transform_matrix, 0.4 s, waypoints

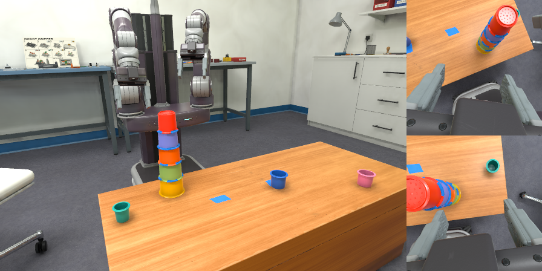R 423 -227 335, 39 -5 -92, 6 -99 8, 85. L 355 16 418, 44 -26 -86, -51 -86 0, 84. Base. Camera 1261 -360 486, -86 40 -31, 42 90 -2
right matrix: 0.918 0.061 0.392 0.423 0.088 -0.995 -0.052 -0.227 0.387 0.083 -0.918 0.335; gripper: 0.085
left matrix: 0.742 -0.509 0.437 0.355 -0.437 -0.861 -0.261 0.016 0.509 0.003 -0.861 0.418; gripper: 0.084
base: 0.000 0.000 0.000

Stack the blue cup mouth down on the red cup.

right matrix: 0.596 0.528 0.605 0.460 0.650 -0.759 0.023 -0.174 0.471 0.380 -0.796 0.376
left matrix: 0.838 -0.258 0.481 0.419 -0.222 -0.966 -0.130 0.090 0.499 0.002 -0.867 0.430
